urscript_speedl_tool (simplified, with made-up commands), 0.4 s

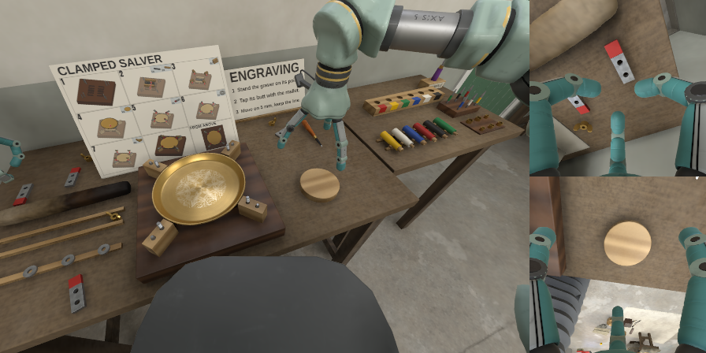R 122 335 396, 0 100 0, 100 0 1, 142, tips 0 -82 147, 71 40 147, -71 41 147. L -655 413 367, 0 100 0, -93 -1 -38, 42, tips 0 29 133, 25 -14 133, -25 -14 133. Base. Head 0 49. Camera 1288, 0 75 66, 100 0 0

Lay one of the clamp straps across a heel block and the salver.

right: speedl(in_tool([0.000, 0.000, 0.000, 0.00, 0.00, 0.00]), a=5)
right: rq_move(0)
right: set_thumb([0.000, 0.000, 0.000])
right: set_index([0.000, 0.000, 0.000])
right: set_middle([0.000, 0.000, 0.000])
left: speedl(in_tool([-0.002, 0.003, 0.091, 0.01, -0.02, 0.12]), a=5)
left: rq_move(178)
left: set_thumb([0.000, 0.000, 0.000])
left: set_index([0.000, 0.000, 0.000])
left: set_middle([0.000, 0.000, 0.000])
set_base([0.000, 0.000, 0.000])
set_head([0.00, 0.00])
